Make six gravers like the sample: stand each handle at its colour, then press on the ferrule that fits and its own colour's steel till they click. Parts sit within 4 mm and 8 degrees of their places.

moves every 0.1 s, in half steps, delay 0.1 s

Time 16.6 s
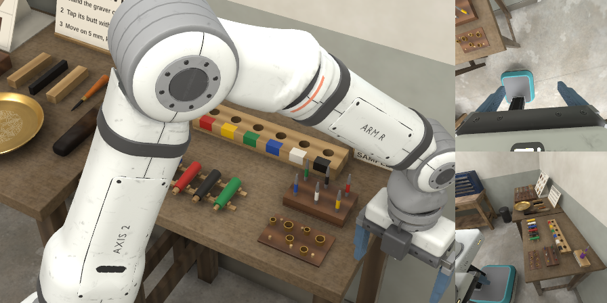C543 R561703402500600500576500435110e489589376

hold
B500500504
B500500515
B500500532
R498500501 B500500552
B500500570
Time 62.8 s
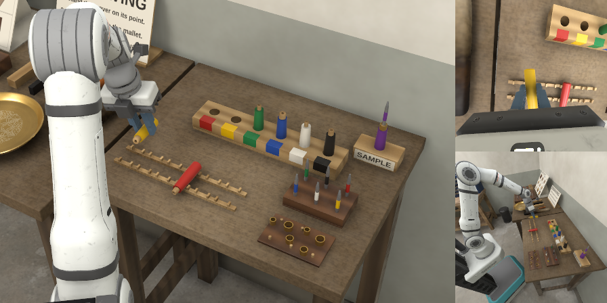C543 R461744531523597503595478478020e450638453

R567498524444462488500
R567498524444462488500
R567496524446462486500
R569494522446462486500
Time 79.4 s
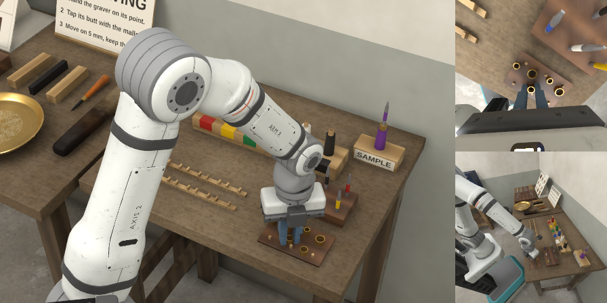C543 R531760467500600500599500513014e481633427

R501462502
R501430504500502500500
R506408513500506500500
R513392533500512500500
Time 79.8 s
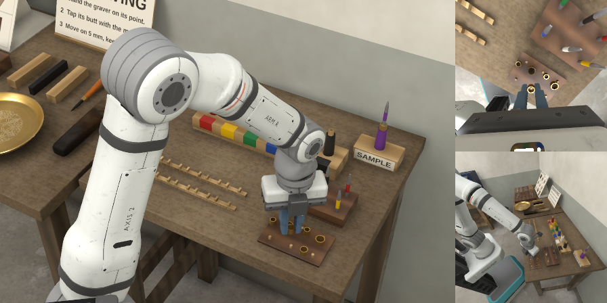C543 R531747468500600500599500511014e475630422

R522394554500518500500
R536412581500526500500
R545436602500534500500
R552466617498540501500
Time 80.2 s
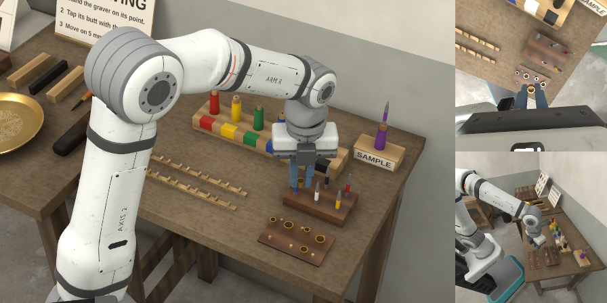C543 R537729483501600500600499494014e475630426

R554486623501542502500
R555502625501544502500
R554508623502542499500
R547518611502538499500
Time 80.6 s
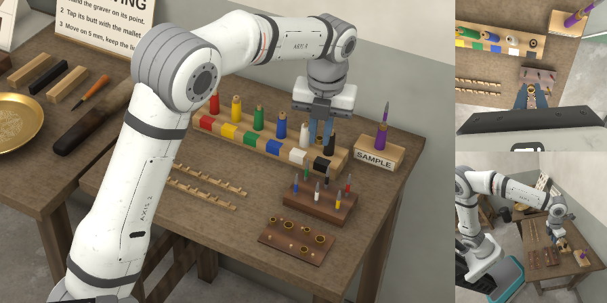C543 R547727504499600499595500468014e484638438

R539528592502530499500
R527534560502520499500
R516534533502512499500
R507520512
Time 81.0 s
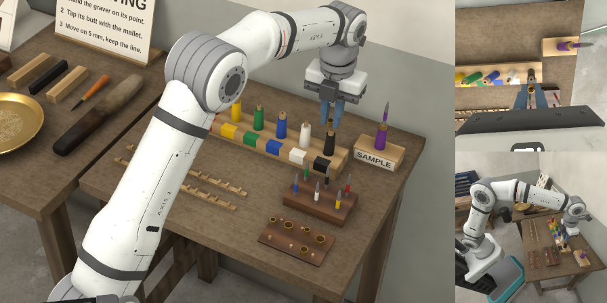C543 R554734521500600500587500450014e494651453

R502508503
R500500500500500500500
hold
hold
R501500502
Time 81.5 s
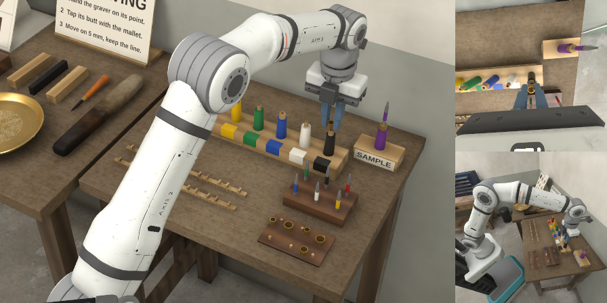C543 R554735522500600500586500450014e495651454

R504502502
R504504502
R503508500
R500510500
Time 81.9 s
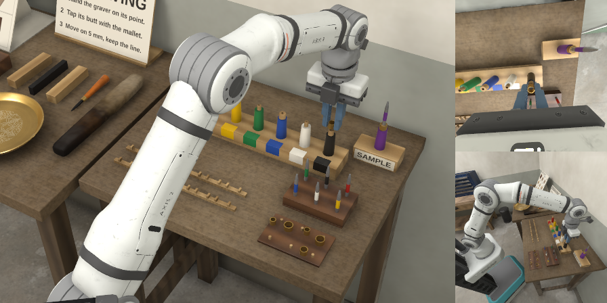C543 R555735522500600500586500450014e495652454

R500514500
R500512500
R500512500
R499512498
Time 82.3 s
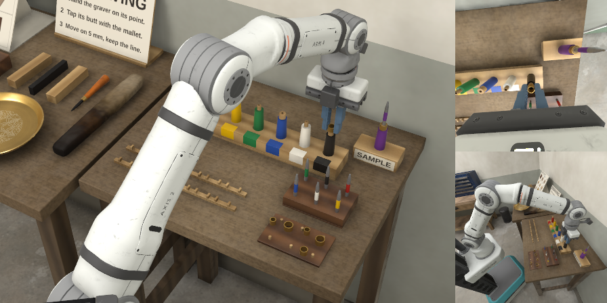C543 R555738522500600500586500450014e496652454

R499514498
R500512500
R500512500
R500510500
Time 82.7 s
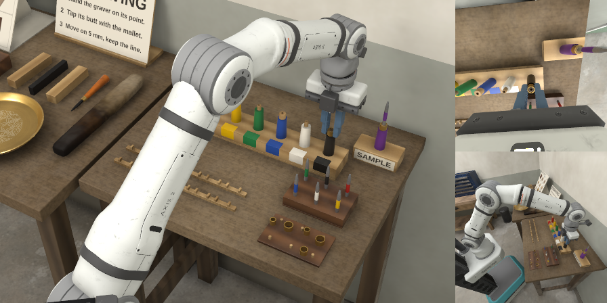C543 R555740522500600500586500450014e496653455

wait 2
R500504500
R500502500
R500500500
hold
